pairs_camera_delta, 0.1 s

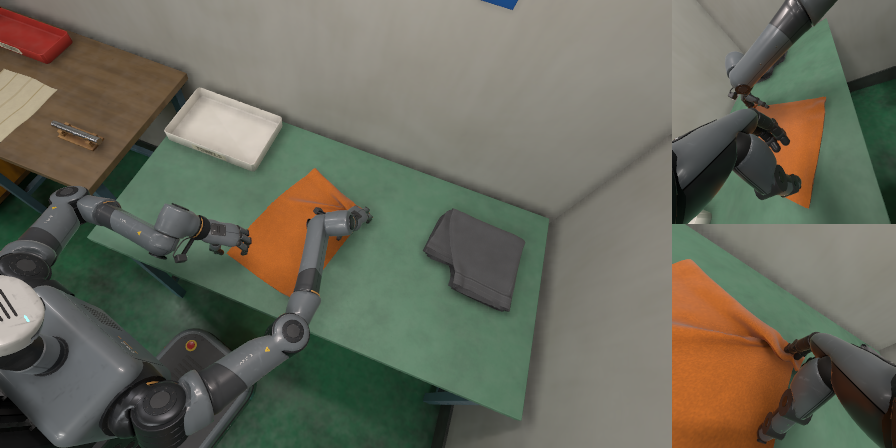R 49 7 1273, -9 45 89, 65 -65 40, 96, tips 17 -12 122, 30 113 120, 6 115 121, -18 105 121. L -307 78 1079, -8 44 90, -98 10 -14, 46, tips 17 -15 124, 26 -78 125, 6 -78 125, -15 -78 121. Base. Camera 1162, 8 -44 -90

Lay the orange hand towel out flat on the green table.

R: position x=+1 y=+1 z=+2 rotation rx=-0.2 ry=-0.1 rz=+0.2 thumb thumb_x=+0 thumb_y=+1 thumb_z=+1 index index_x=-1 index_y=-4 index_z=+2 middle middle_x=+0 middle_y=-6 middle_z=+3 ring ring_x=+0 ring_y=+0 ring_z=+0 | L: position x=+0 y=+0 z=+0 grip=+1 thumb thumb_x=+0 thumb_y=+0 thumb_z=+0 index index_x=+0 index_y=+0 index_z=+0 middle middle_x=+0 middle_y=+0 middle_z=+0 ring ring_x=+0 ring_y=+0 ring_z=+0 | base forward=+0 left=+0 turn_left=+0.0
